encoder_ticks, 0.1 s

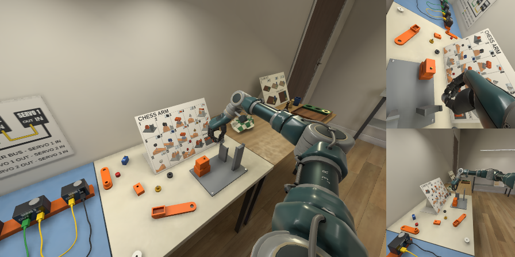R joints 82 87 -81 70 117 -74 -69, 455 -563 928, 0 -11 -99, 69 72 -8, 6, tips 14 35 124, 24 56 126, 6 55 124, -10 43 56, -22 42 51. Torso joints 627. Base. Head -44 33. Camera 116 -69 1369, 60 -58 -54, -70 -72 0
2987,3043,1129,2841,3377,1201,1263,6,14,35,124,24,56,126,6,55,124,-10,43,56,-22,42,51,627,0,0,2048,1546,2419

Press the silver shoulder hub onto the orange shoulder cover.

2972,3012,1137,2899,3386,1114,1170,0,17,49,119,21,44,122,5,51,122,-10,43,56,-22,42,51,627,0,0,2048,1548,2419
